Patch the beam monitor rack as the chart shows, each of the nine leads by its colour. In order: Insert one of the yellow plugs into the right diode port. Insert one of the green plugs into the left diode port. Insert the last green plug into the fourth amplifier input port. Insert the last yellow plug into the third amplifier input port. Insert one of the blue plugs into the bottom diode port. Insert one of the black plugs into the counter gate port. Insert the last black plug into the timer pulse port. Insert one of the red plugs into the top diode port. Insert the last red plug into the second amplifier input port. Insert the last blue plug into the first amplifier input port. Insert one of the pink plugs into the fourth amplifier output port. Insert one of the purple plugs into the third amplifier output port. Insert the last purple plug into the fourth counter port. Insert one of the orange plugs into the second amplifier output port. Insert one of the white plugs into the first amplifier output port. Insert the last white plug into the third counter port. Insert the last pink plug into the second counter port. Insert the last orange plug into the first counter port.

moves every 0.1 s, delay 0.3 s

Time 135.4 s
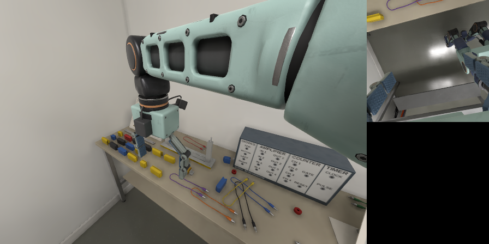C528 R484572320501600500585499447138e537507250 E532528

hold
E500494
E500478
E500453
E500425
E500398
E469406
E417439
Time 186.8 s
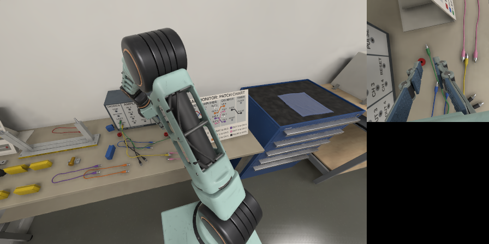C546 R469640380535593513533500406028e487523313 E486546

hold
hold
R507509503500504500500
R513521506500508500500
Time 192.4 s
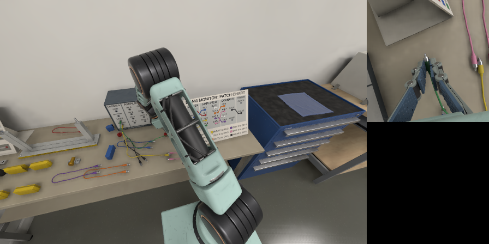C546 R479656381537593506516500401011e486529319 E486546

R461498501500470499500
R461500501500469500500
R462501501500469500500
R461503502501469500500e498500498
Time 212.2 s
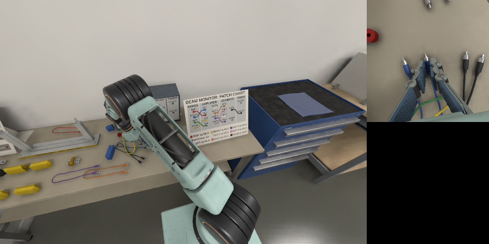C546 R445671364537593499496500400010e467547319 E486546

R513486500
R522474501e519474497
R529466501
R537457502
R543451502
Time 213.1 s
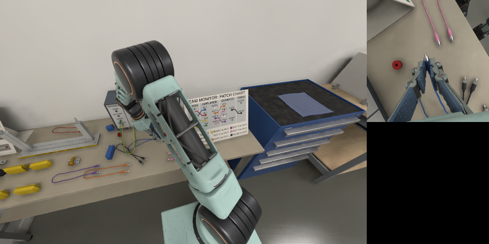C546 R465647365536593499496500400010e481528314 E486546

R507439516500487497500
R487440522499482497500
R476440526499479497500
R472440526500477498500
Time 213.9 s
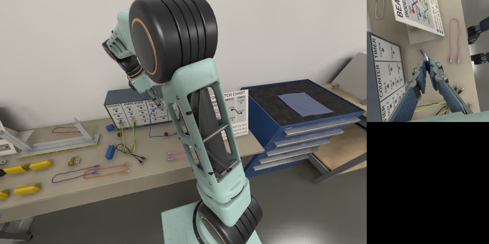C546 R469597379537592513535499406010e497512302 E486546

R483439509503475498500
R491440497505473498500
R497443492504477500500
R499452495500484502500
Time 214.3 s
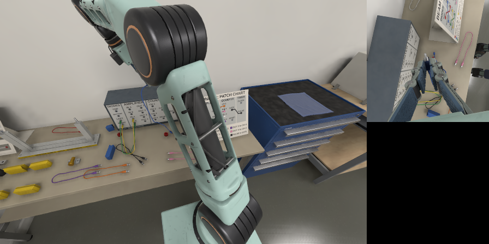C546 R458571387533591525565497424010e494514304 E486546

R499470499497488503500
R499487500495490503500
R499496499495490503500
R498501499494490503500
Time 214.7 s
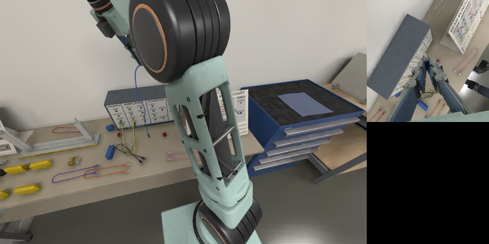C546 R457548385521591536586500449010e500509297 E486546

R498503498494490503500
R498502498494490502500
R498502498494490502500
R498503498494490502500
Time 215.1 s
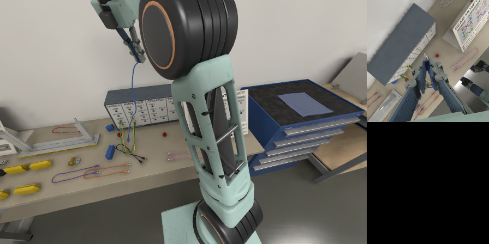C546 R456547384513594531592500461010e502509299 E486546

R498503498494490502500
R498502498495492502500
R498502498497494501500
R499501498498496500500
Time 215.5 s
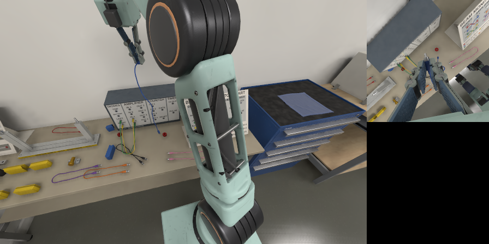C546 R455548383505597523597500477010e503510302 E486546

R499500499499498500500
hold
R500500500
hold
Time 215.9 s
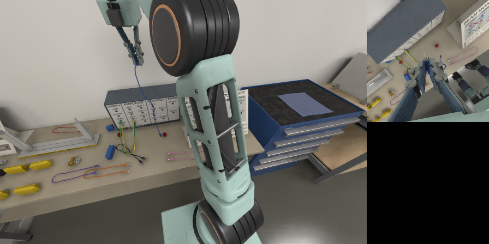C546 R455549383503598520599500484010e503511303 E486546

hold
hold
hold
hold
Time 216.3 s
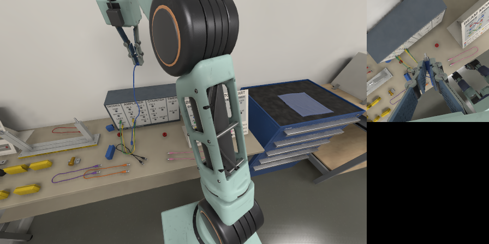C546 R455549383503598520599500484010e503511303 E486546

hold
hold
hold
hold
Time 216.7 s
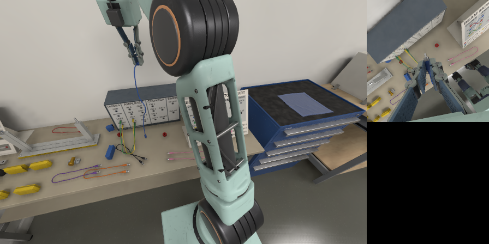C546 R455549383503598520599500484010e503511303 E486546

hold
hold
hold
hold
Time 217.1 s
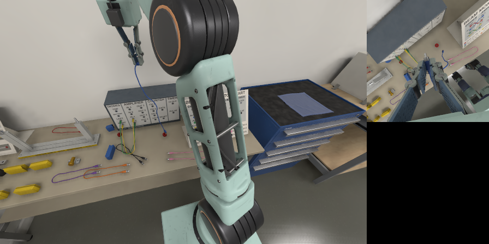C546 R455549383503598520599500484010e503511303 E486546

hold
hold
hold
hold
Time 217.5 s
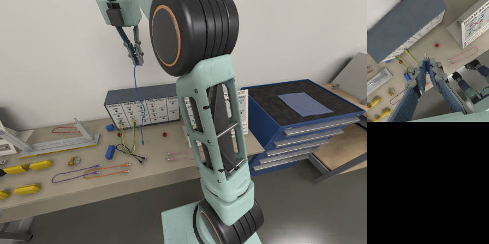C546 R455549383503598520599500484010e503511303 E486546

hold
hold
hold
hold
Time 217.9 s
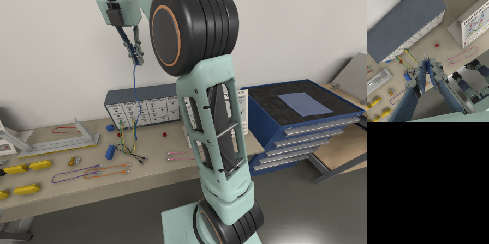C546 R455549383503598520599500484010e503511303 E486546

hold
hold
hold
hold
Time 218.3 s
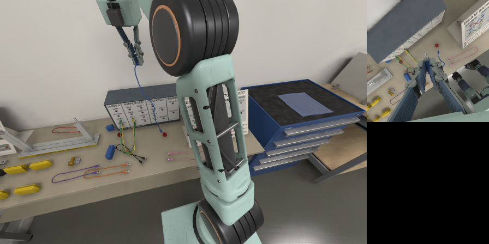C546 R455549383503598520599500484010e503511303 E486546

hold
hold
hold
hold
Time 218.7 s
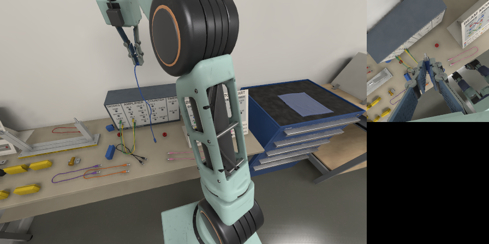C546 R455549383503598520599500484010e503511303 E486546

hold
hold
hold
hold
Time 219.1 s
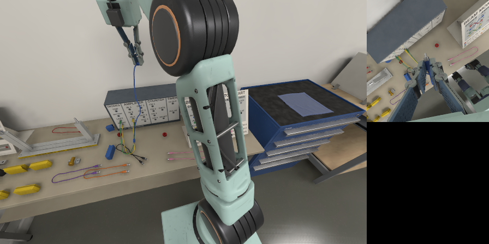C546 R455549383503598520599500484010e503511303 E486546

hold
hold
hold
hold
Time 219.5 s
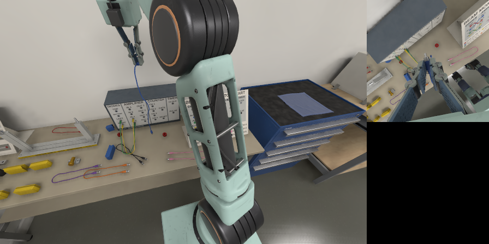C546 R455549383503598520599500484010e503511303 E486546

hold
hold
hold
hold
